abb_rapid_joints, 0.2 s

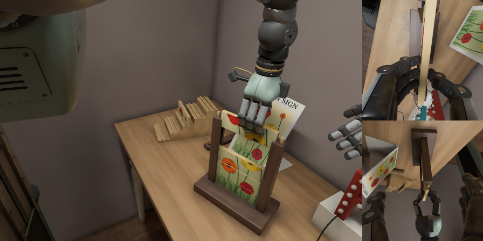R joints 104 13 -142 54 -33 75 -63, 627 -114 1130, -38 48 -79, -78 -62 0, 126, tips 0 -75 145, 23 74 147, 0 74 147, -23 74 147. L joints 102 11 -115 95 -67 11 25, 506 29 1066, -1 2 -100, 86 52 0, 7, tips 0 14 145, 23 -11 148, 0 -11 147, -23 -11 147. Torso joints 906. Base. Camera 173 -411 1399, 24 82 -53, 96 -28 0
T_ROB_R: MoveAbsJ [104.0,13.0,-142.4,53.5,-33.1,75.5,-62.6], vmax, fine, tool0;
T_ROB_R: g_MoveTo 126.1;
T_ROB_R: Set_thumb [0.0,-75.3,145.1];
T_ROB_R: Set_index [23.0,73.6,146.7];
T_ROB_R: Set_middle [0.0,73.6,146.7];
T_ROB_R: Set_ring [-23.0,73.6,146.7];
T_ROB_L: MoveAbsJ [102.5,10.6,-115.2,95.0,-67.4,10.7,24.7], vmax, fine, tool0;
T_ROB_L: g_MoveTo 7.3;
T_ROB_L: Set_thumb [0.0,14.1,144.9];
T_ROB_L: Set_index [23.0,-10.6,147.6];
T_ROB_L: Set_middle [0.0,-10.9,146.6];
T_ROB_L: Set_ring [-23.0,-10.8,146.8];
Set_torso [906.4];
Set_base [0.0,0.0,0.0];

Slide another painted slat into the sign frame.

T_ROB_R: MoveAbsJ [103.9,12.9,-142.5,53.4,-33.1,75.5,-62.6], vmax, fine, tool0;
T_ROB_L: MoveAbsJ [102.0,10.5,-115.5,94.7,-67.2,10.2,24.5], vmax, fine, tool0;
T_ROB_L: g_MoveTo 0.0;
T_ROB_L: Set_thumb [0.0,1.1,139.8];
T_ROB_L: Set_index [23.0,-1.4,144.1];
T_ROB_L: Set_middle [0.0,-4.9,143.9];
T_ROB_L: Set_ring [-23.0,-1.9,143.1];
Set_base [0.0,-0.2,0.0];
